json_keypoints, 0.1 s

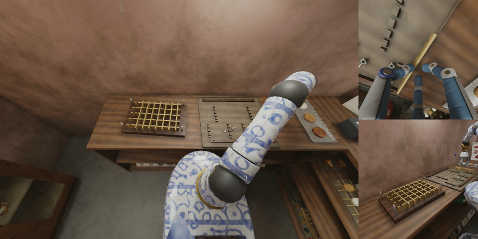R 475 -440 75, 0 0 -100, 0 -100 0, 20, tips 0 -18 147, 15 9 147, -15 9 147. Base. Head 0 57. Camera 10 151 728, 54 0 -84, 0 -100 0
{"arm": {"points": [474.7, -440.4, 195.1, 474.6, -420.2, 75.1, 474.4, -460.3, 75.1], "thumb": [0.0, -18.2, 146.6], "index": [15.4, 9.1, 146.6], "middle": [-15.5, 9.1, 146.7]}, "base": [0.0, 0.0, 0.000], "head": [0.002, 0.999]}

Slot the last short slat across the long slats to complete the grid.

{"arm": {"points": [474.7, -439.5, 190.6, 474.7, -419.5, 70.6, 474.6, -459.8, 70.7], "thumb": [0.0, -18.5, 146.5], "index": [15.0, 8.7, 146.2], "middle": [-15.8, 9.2, 146.8]}, "head": [0.003, 0.999]}
